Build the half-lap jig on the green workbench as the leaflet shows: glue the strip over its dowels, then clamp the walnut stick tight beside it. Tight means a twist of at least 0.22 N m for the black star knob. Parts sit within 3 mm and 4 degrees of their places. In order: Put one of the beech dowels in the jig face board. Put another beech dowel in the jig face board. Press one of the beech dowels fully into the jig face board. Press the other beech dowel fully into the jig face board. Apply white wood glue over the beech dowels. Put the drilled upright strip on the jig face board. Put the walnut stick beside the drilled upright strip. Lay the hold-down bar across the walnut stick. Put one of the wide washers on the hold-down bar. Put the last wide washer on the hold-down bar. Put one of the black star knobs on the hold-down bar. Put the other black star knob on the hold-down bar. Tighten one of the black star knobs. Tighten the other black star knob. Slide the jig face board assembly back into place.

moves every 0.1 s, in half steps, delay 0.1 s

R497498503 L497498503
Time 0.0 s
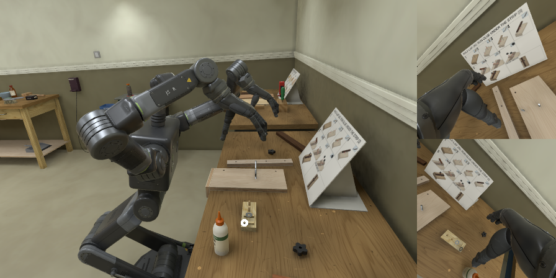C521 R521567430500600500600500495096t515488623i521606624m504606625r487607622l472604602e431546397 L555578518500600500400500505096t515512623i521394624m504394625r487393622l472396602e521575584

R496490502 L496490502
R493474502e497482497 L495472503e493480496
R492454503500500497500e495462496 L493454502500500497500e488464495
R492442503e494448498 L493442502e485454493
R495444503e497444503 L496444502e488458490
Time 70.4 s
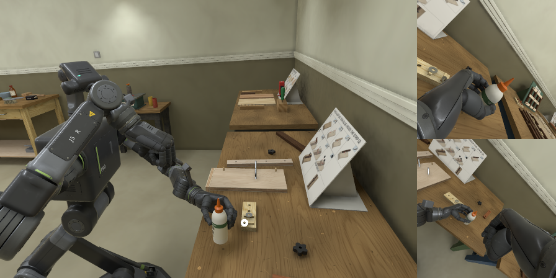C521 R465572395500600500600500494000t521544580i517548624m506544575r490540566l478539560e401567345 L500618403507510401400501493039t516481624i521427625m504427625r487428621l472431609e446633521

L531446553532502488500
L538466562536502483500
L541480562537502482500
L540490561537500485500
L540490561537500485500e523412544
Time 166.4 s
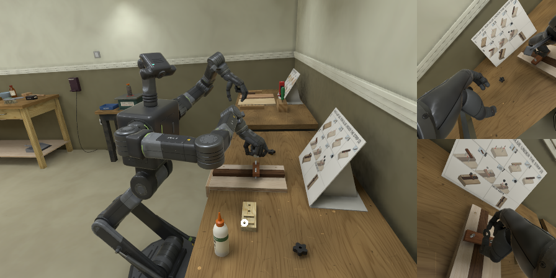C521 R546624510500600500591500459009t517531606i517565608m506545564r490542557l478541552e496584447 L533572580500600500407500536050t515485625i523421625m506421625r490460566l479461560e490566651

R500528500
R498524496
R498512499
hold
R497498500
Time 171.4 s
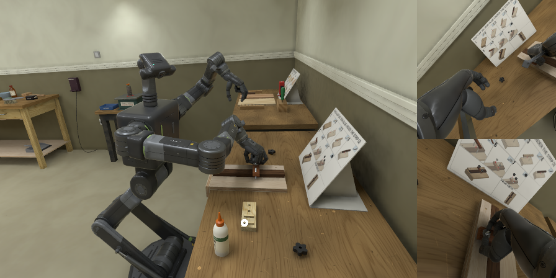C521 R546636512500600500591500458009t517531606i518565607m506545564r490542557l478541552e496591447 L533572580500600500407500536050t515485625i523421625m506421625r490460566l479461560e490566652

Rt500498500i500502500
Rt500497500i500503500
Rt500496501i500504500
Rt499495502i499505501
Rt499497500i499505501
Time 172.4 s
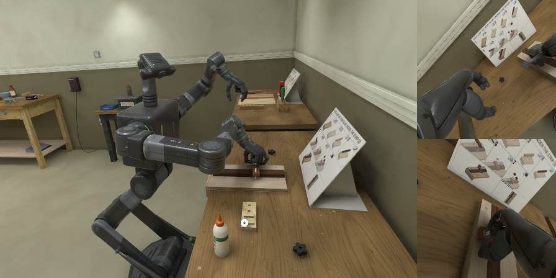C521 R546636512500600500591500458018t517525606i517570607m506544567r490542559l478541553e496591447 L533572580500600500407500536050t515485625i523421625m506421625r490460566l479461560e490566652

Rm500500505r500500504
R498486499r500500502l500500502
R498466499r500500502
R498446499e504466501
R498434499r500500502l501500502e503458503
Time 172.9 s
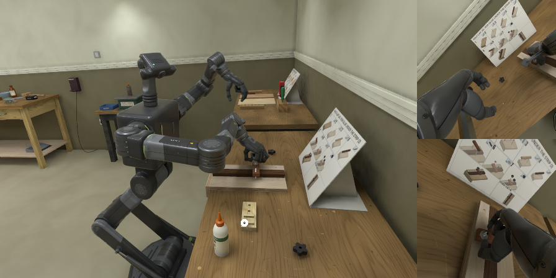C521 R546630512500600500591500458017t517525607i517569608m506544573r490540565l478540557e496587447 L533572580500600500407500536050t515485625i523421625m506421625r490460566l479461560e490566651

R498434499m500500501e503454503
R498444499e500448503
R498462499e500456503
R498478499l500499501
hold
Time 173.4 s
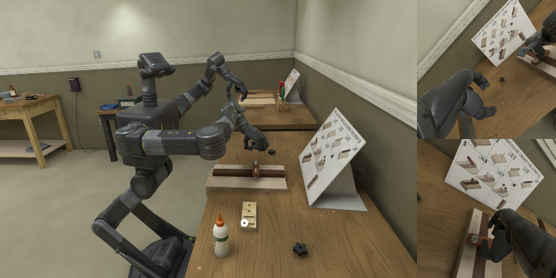C521 R546619512500600500591500458017t517525607i517569608m506544574r490540566l479540559e496577448 L533572580500600500407500536050t515485625i523421625m506421625r490460566l479461560e490566652

hold
hold
B500499501
B500492510
B501479525
B503464542
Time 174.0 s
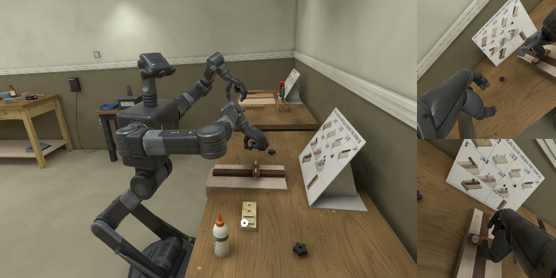C521 R546619514500600500592500461017t517525607i517569608m506544574r490540566l478539559e498577446 L531573581499600500405500532050t515485625i523421625m506421625r490460566l479461560e485566650

B504453555
B505448561
B505447562
B505451558
B504460547
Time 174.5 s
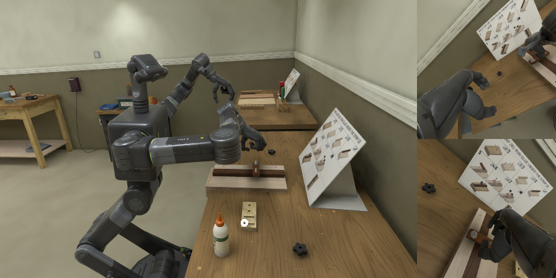C521 R543619511500600501598500482017t517525607i517569608m506544574r490540566l478539559e511577437 L513572573500600501401500511050t515485625i523421625m506421625r490460566l479461560e454566633

B502473532
B501488515
hold
hold
hold
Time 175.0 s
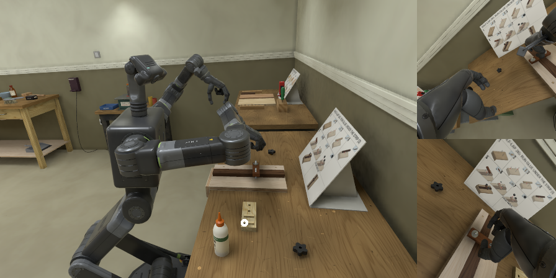C521 R542619512500600500599500488017t517525607i517569608m506544574r490540566l478539559e515577435 L509572572500600500400500505050t515485625i523421625m506421625r490460566l479461560e446567627

hold
hold
hold
hold
hold
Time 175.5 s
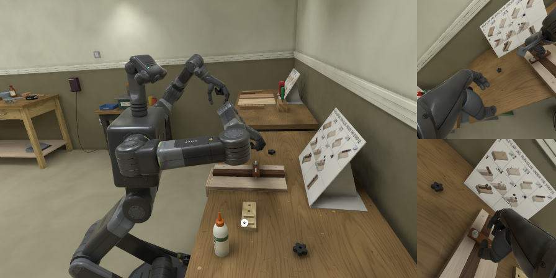C521 R542619511500600500599500488017t517525607i517569608m506544574r490540566l478539559e515577435 L509572572500600500400500505050t515485625i523421625m506421625r490460566l479461560e446566627

hold
hold
R496498483498488499500t500501500i500499500
R492498469496474499500t500503499i500497499m500500498r500500498l501500499
R490498462493466499500t500501500i500499500m500499500r501500500l501500500
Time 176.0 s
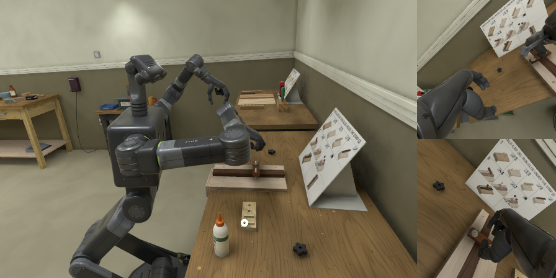C521 R542619509500600499600500497016t517525606i517568607m506544574r490540566l478539559e515577431 L509572572500600500400500505050t515485625i523421625m506421625r490460566l479461560e446566627

R489498461493462499500t500503499i500497499m500500499r500500499l501500499
R486498461491460498500t501500500i500499500m500500501r500500501l500500501
R484498460491460498500t500502499i500497499m500500499r500500499l500500499
R487498460493462499500t500499501i500501501m500500501r500500501l500500501
R489498461493462499500e484496442
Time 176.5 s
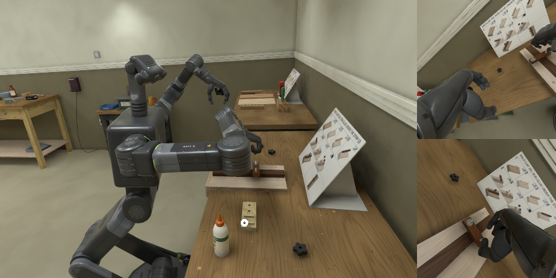C521 R539619499503600492595499531012t517528606i517566607m506543573r490540565l479539559e513577416 L509572572500600500400500505050t515485625i523421625m506421625r490460566l479461560e446566627

R489498461493460499500e482494442
R489498461493460499500t500499500
R490498460493462499500
R490498460493462496500
R489498458493462496500
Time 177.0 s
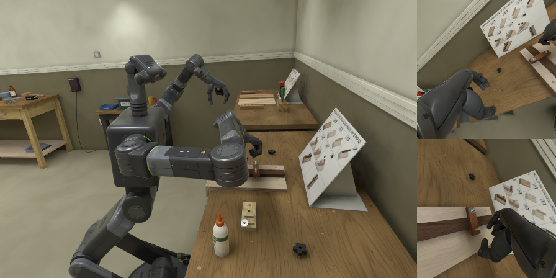C521 R537619490508599487580501559015t517526606i517568608m506543574r490540566l479539560e508577404 L509572572500600500400500505050t515485625i523421625m506421625r490460566l479461560e446566627

R486498458494460498500
R486498458495460496500
R486500458495460496500
R486500458494460495500
R486498458495462493500
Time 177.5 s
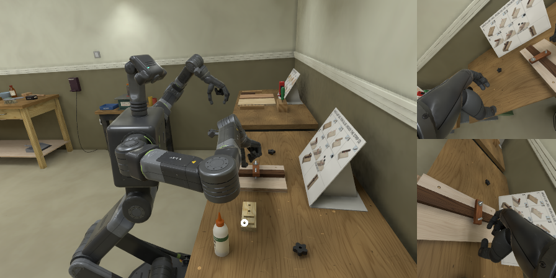C521 R533619479518597486552503586015t517526606i517568608m506543574r490540566l479539560e499579387 L509572572500600500400500505050t515485625i523421625m506421625r490460566l479461560e446566627

R489498458495462493500
R489498458497460495500
R489498458497460495500
R488498455498462493500e459500459
R488498455497462492500
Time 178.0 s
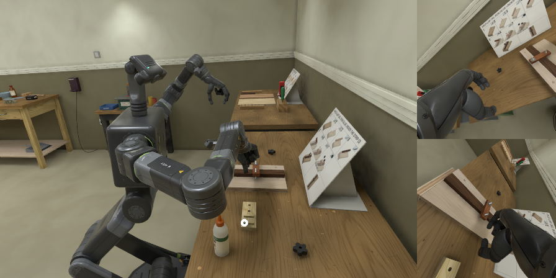C521 R531619469528596491519503598015t517526606i517568608m506543574r490540566l479539560e489580376 L509572572500600500400500505050t515485625i523421625m506421625r490460566l479461560e446567627

R487500457497460492500
R489500458498460493500
R490502457498460493500
R491500458498460493500
R489500458498460493500
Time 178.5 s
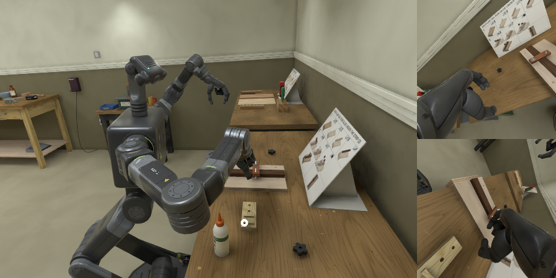C521 R528619458536593501484505599015t517526606i517568608m506543574r490540566l479539560e479582368 L509572572500600500400500505050t515485625i523421625m506421625r490460566l479461560e446567627

R490500457501462493500
R490504457501462493500
R490502457502460491500
R490502457501460493500
R490502457502460494500
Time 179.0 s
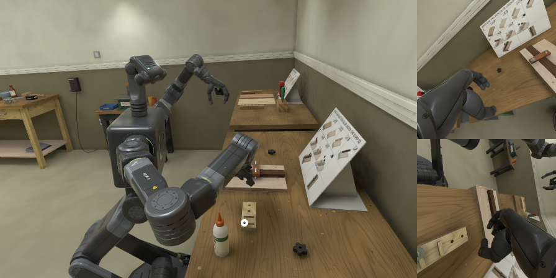C521 R525619448540590516452506587015t517526606i517568608m506543574r490540566l479539560e471585364 L509572572500600500400500505050t515485625i523421625m506421625r490460566l479461560e446567627

R490506457502460494500e479500490
R491506458504460493500e481498491
R491506458504462493500
R491506458505462494500
R493506459505460494500
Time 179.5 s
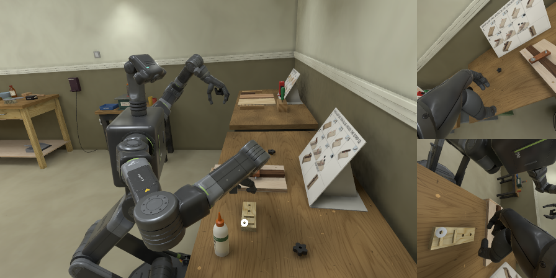C521 R522621437537587533425507565015t517526606i517568608m506543574r490540566l479539560e466585362 L509572572500600500400500505050t515485625i523421625m506421625r490460566l479461560e446566627

R496504459505460494500
R494504458504460495500
R491504458502460494500
R491508458504462493500
R493522462505466494500
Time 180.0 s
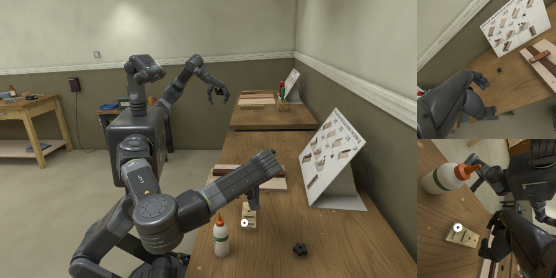C521 R520622427527583548407510535015t517526606i517568608m506543574r490540566l479539560e466587362 L509572572500600500400500505050t515485625i523421625m506421625r490460566l479461560e446566627

R495538466504470495500
R499552480500482497500
R501554493
R499546502
R499532502e500502500
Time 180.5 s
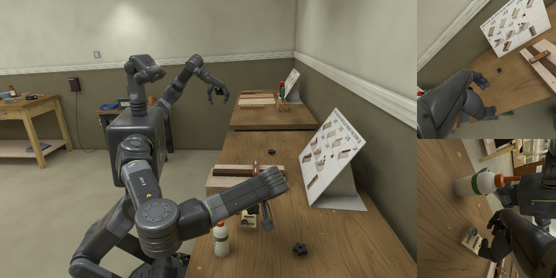C521 R519634423522582553403511522015t517526606i517568608m506543574r490540566l479539560e466590362 L509572572500600500400500505050t515485625i523421625m506421625r490460566l479461560e446566627

R499516502500500500500
hold
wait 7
R502500501
hold
R500500503
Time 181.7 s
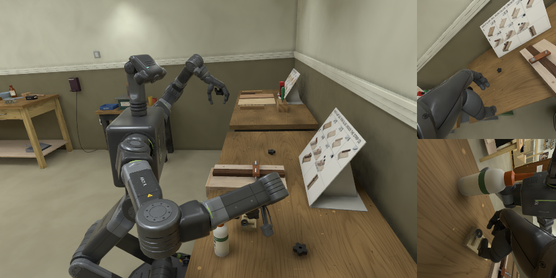C521 R519636423522582553403511522015t517526606i517568608m506543574r490540566l479539560e466590362 L509572572500600500400500505050t515485625i523421625m506421625r490460566l479461560e446566627

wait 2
R500498500
R502502501
R502512504
R502520507
R502524504
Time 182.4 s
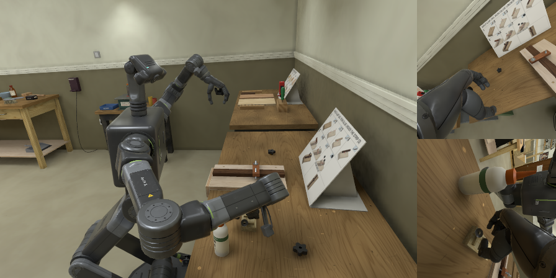C521 R520638424522582553403511522015t517526606i517568608m506543574r490540566l479539560e467591362 L509572572500600500400500505050t515485625i523421625m506421625r490460566l479461560e446566627

R502520501
R500516500
R500510500
hold
hold
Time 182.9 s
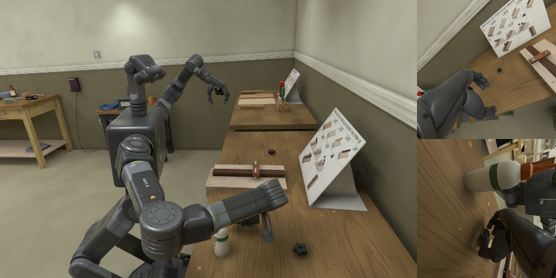C521 R520642424522582553403511522014t516526606i517568608m506543574r490540566l479539560e467592363 L509572572500600500400500505050t515485625i523421625m506421625r490460566l479461560e446566627

hold
Rt501505500i500495500
hold
Ri501495500
Ri501495500
Rt500499500i500498499
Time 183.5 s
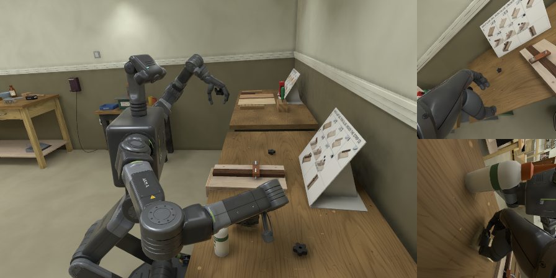C521 R520642424522582553403512522009t517530606i518563608m506543574r490540566l479539560e467592363 L509572572500600500400500505050t515485625i523421625m506421625r490460566l479461560e446566627

Rt500501499i500497498m500500497r500500497l500500498
Rt501502499l501500497
Rt501504499i501496498m500500497r500500497
Rm500500497r500500497l501500497
Rm500500497r500500497
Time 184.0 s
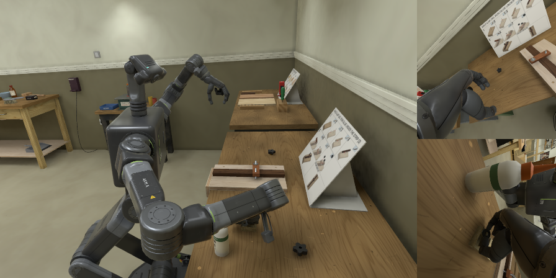C521 R520642424522582553403512522008t517530606i518562607m506543570r490540563l479539556e467592363 L509572572500600500400500505050t515485625i523421625m506421625r490460566l479461560e446566627

Rt500502499m500500497r500500497l500500498
R499500502
R499494502m500500497r500501497l500501498
R499488502
R500482500
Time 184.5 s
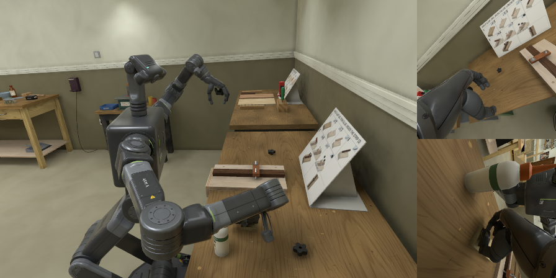C521 R520641424522582553403511522008t518530606i518562607m506544566r490541559l479540553e467592363 L509572572500600500400500505050t515485625i523421625m506421625r490460566l479461560e446566627

R498482499i500496499m500501498r499501499l500501499
hold
hold
R500498500
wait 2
R502476501
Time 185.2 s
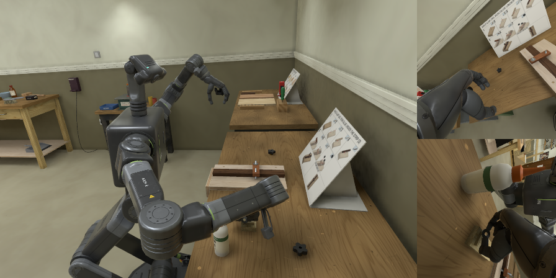C521 R520639424522582553403511522008t518530607i518562607m506544564r490542558l478541552e467591362 L509572572500600500400500505050t515485625i523421625m506421625r490460566l479461560e446566627

R503456508497502500500
R510446535492508503500
R517450565485516508500e548486523
R525464593481522510500e569488539
R530478608480524511500e582494552
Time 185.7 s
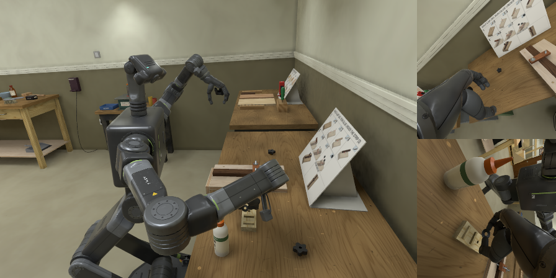C521 R523629433523586545405510529008t518530607i518562607m506544564r490542558l478541552e476588367 L509572572500600501400500505050t515485625i523421625m506421625r490460566l479461560e446566627

R531488614480526514500e588496563
R535490612480526514500e587492573
R536488608480526514500e582488582
R536486605481526516500e577484588
R535488607481526516500e572484594
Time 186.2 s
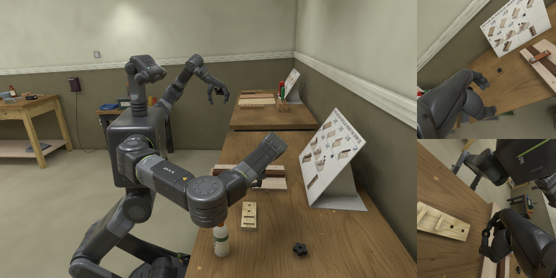C521 R532626460518596523413505548008t518530607i518562607m506544564r490542558l478541552e498586387 L509572572500600500400500505050t515485625i523421625m506421625r490460566l479461560e446566627

R533490605483526517500e565484602
R533490605484526518500e556484607
R531492601484526518500e546486609
R527492595486524517500t500503498i501497500r500501499e536488605
R521494579488520514500e524490592
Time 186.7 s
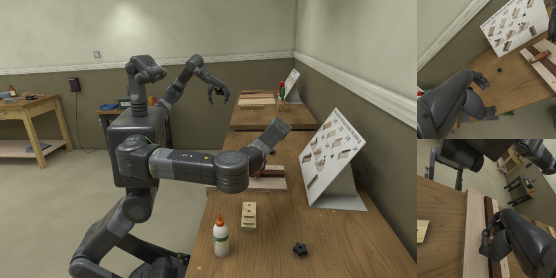C521 R540625485506600506424501565008t518530607i518562607m506544564r490542558l478541552e511583409 L509572572500600500400500505050t515485625i523421625m506421625r490460566l479461560e446567627

R513506549493512508500
R504520520499506502500
R500528500
R498524496
hold
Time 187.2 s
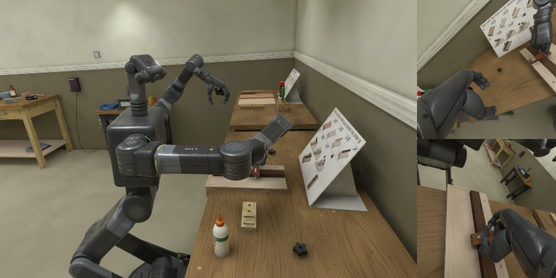C521 R543628496500600500431500572008t518531606i518563609m506544564r490542557l478541552e514584422 L509572572500600500400500505050t515485625i523421625m506421625r490460566l479461560e446566627

hold
R498498499
hold
hold
hold
hold
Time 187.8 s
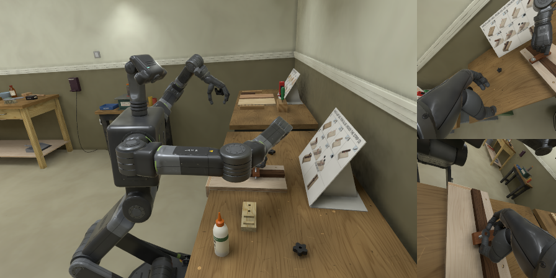C521 R543630496500600500431500572008t518531606i518563609m506544564r490542557l478541552e514584422 L509572572500600500400500505050t515485625i523421625m506421625r490460566l479461560e446566627

hold
hold
R497498497
R495498496
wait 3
R503502497
R504504495
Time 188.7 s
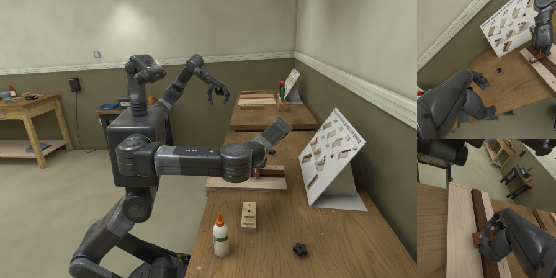C521 R542630496500600500431500572008t518531606i518563609m506544564r490542557l478541552e514585422 L509572572500600500400500505050t515485625i523421625m506421625r490460566l479461560e446566627

R503504497
hold
hold
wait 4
R498500499
R498504499
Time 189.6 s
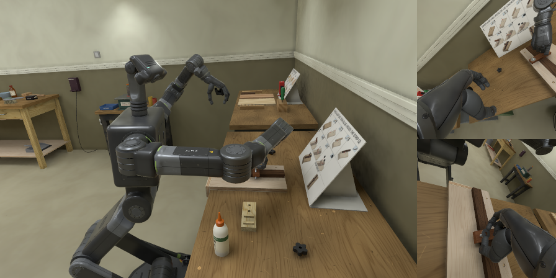C521 R543631496500600500431500572008t518531606i518563609m506544564r490542557l478541552e514585422 L509572572500600500400500505050t515485625i523421625m506421625r490460566l479461560e446566627

R498506499
R498506499
R498508499
R498510499
R498514499
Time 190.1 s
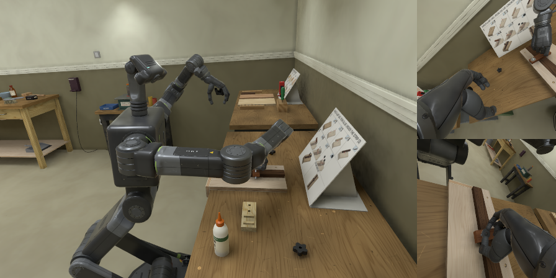C521 R543633496500600500431500572008t518531606i518563609m506544564r490542557l478541552e514586422 L509572572500600500400500505050t515485625i523421625m506421625r490460566l479461560e446566627

R498514499
R497510497
hold
hold
hold
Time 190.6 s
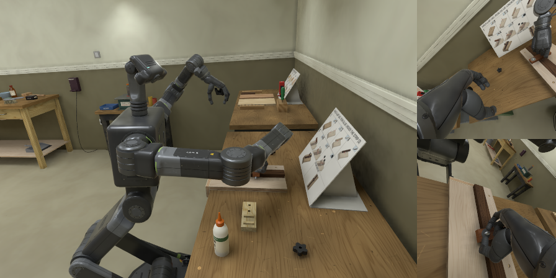C521 R543635496500600500431500572008t518531606i518563608m506544564r490542557l478541552e514588422 L509572572500600500400500505050t515485625i523421625m506421625r490460566l479461560e446566627

hold
Rt500501499i500498499
Rt500499500i500499500
Ri500501500
Rt500498500i500502500
Rt500497500i500503500
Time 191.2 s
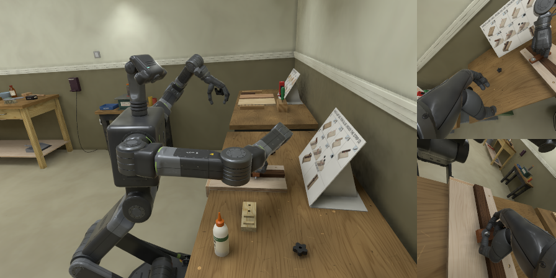C521 R543635496500600500431500572009t518530606i518563608m506544564r490542557l478541552e514588422 L509572572500600500400500505050t515485625i523421625m506421625r490460566l479461560e446566627

Rt500497500i500504500
Rt499496500i499507500m500499504r500498502l500499502
R498498499i498507500m500500506r500499504l500499504
Ri498504499m500500506l500499503
Ri500500499m500500506r500500502
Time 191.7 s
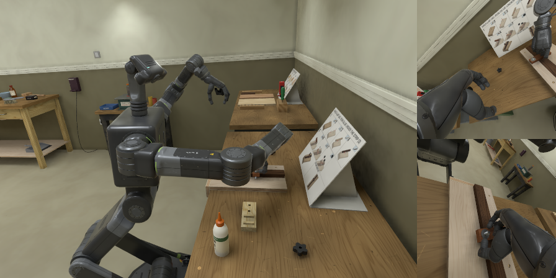C521 R543636496500600500431500572018t517525606i517571608m506544569r490541560l478540555e514588422 L509572572500600500400500505050t515485625i523421625m506421625r490460566l479461560e446566627

Ri500498500r500500502l500500502
Rr500500502
Rm500500501r500500502
Rm500500501r500500502l501500502
R498486499r500500502
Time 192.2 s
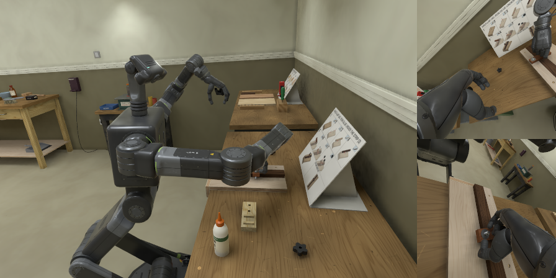C521 R543636496500600500431500572017t517525606i517570608m506544574r490541563l478540558e514588422 L509572572500600500400500505050t515485625i523421625m506421625r490460566l479461560e446566627

R498468499r500500502
R498450499l500500501e503470503
R498442499r500499501e503464503
R498442499
R498448499
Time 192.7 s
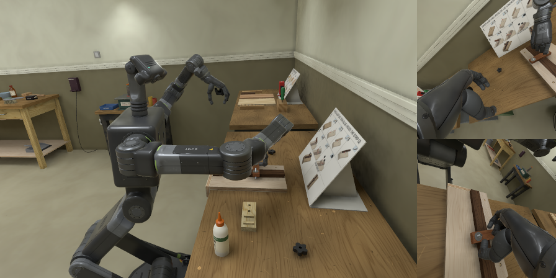C521 R543624496500600500431500572017t517525606i517570608m506544574r490540566l479540559e514581422 L509572572500600500400500505050t515485625i523421625m506421625r490460566l479461560e446567627

R497464497
R498482499
hold
R498498499
hold
hold
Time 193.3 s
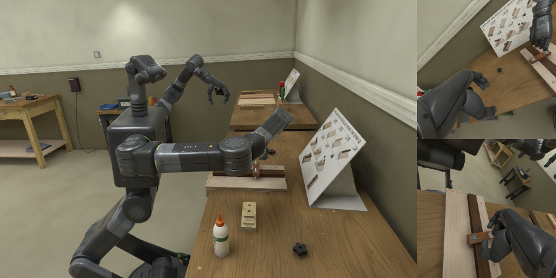C521 R543620496500600500431500572017t517525606i517570608m506544574r490540566l479540559e514579423 L509572572500600500400500505050t515485625i523421625m506421625r490460566l479461560e446566627

Rt501498504i500504505m500500504
Rt501488513i501515515m499504522
Rt502477517i504527516m498526543
Rt501470512i504527510m499552544
Rt500475504i506519502m501552527
Rt497486499m502538508
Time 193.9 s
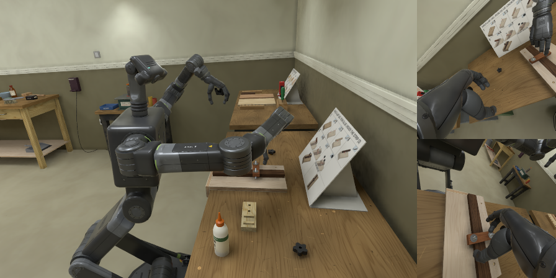C521 R543620496500600500431500572077t519498624i520600625m504579623r490540566l479540559e514579423 L509572572500600500400500505050t515485625i523421625m506421625r490460566l479461560e446566627

Rt497494499i503503499m501518500
hold
Rt499499500
Ri500503499
R498498493t500502501i500499500m500496500
R501498474500504500500t500508501i500494500m500491500
